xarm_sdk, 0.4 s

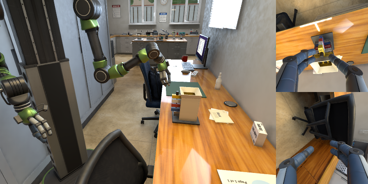R 300 -193 168, 74 16 -66, 63 18 75, 42, tips 0 -30 145, 12 29 147, -12 29 147. L 441 514 243, 35 11 -93, -24 97 3, 33, tips 0 26 145, 12 -25 147, -12 -25 147. Base. Camera 939 -296 600, -63 66 -41, 73 68 -1
right.set_servo_cartesian([300.4, -192.6, 167.9, 131.2, 1.8, 103.8])
right.set_gripper_position(285)
right.move_thumb(0.0, -30.3, 145.2)
right.move_index(11.5, 29.0, 146.7)
right.move_middle(-11.5, 29.0, 146.7)
left.set_servo_cartesian([440.6, 513.9, 242.7, 178.4, 21.3, -166.7])
left.set_gripper_position(223)
left.move_thumb(0.0, 25.6, 145.3)
left.move_index(11.5, -24.5, 146.6)
left.move_middle(-11.5, -24.5, 146.8)
base.move(0.0, 0.0, 0.0)

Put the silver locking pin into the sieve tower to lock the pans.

right.set_servo_cartesian([300.2, -192.7, 168.0, 131.2, 1.8, 103.8])
right.set_gripper_position(286)
right.move_thumb(0.0, -30.3, 146.0)
right.move_index(11.5, 29.5, 146.5)
right.move_middle(-11.5, 29.5, 146.5)
left.set_servo_cartesian([390.3, 499.4, 270.5, 178.5, 21.0, -166.7])
left.set_gripper_position(227)
left.move_thumb(0.0, 25.8, 145.3)
left.move_index(11.5, -24.8, 146.5)
left.move_middle(-11.5, -25.6, 146.7)
base.move(-0.1, 0.0, 0.0)
